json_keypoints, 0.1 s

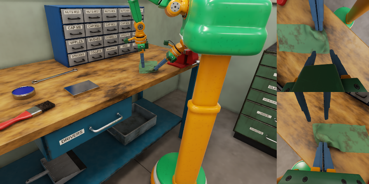R 204 220 907, 14 65 -74, 99 -14 6, 2. L 188 309 940, 17 -14 -98, -98 -6 -17, 44. Camera -830 361 1293, 88 -3 -48, -1 -100 4
{"right": {"points": [187.7, 141.8, 996.0, 193.5, 221.7, 906.1, 215.1, 218.8, 907.5]}, "left": {"points": [167.8, 325.3, 1056.7, 156.7, 307.1, 934.3, 220.1, 310.7, 945.0]}}

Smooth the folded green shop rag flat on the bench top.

{"right": {"points": [188.4, 141.5, 995.9, 195.0, 221.3, 906.1, 214.8, 218.6, 907.3]}, "left": {"points": [169.9, 324.2, 1055.7, 158.6, 306.7, 933.2, 222.1, 310.2, 943.8]}}
